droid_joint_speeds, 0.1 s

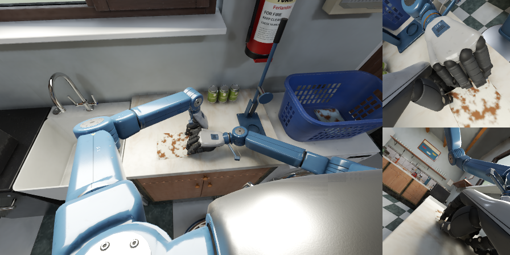R joints 27 24 -63 81 127 -39 -100, 550 145 931, 1 68 -74, 0 74 68, 0, tips 21 55 177, 31 77 178, 5 75 179, -18 71 173, -39 73 155. L joints 57 30 -84 84 66 -71 -35, 669 143 930, 0 50 -86, 1 86 50, 0, tips 22 -52 177, 32 -75 179, 5 -72 179, -18 -70 173, -39 -73 155. Torso joints 651. Camera 122 185 1791, 56 -5 -82, -9 -100 0

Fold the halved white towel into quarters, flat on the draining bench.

[0.00, -0.01, 0.00, -0.01, 0.00, 0.00, -0.01, 1.00, 0.000, 0.000, 0.000, 0.000, 0.000, 0.000, 0.000, 0.000, 0.000, 0.000, 0.000, 0.000, 0.000, 0.000, 0.000, 0.00, 0.00, 0.00, 0.00, 0.00, 0.00, 0.00, 1.00, 0.000, 0.000, 0.000, 0.000, 0.000, 0.000, 0.000, 0.000, 0.000, 0.000, 0.000, 0.000, 0.000, 0.000, 0.000, 0.000]
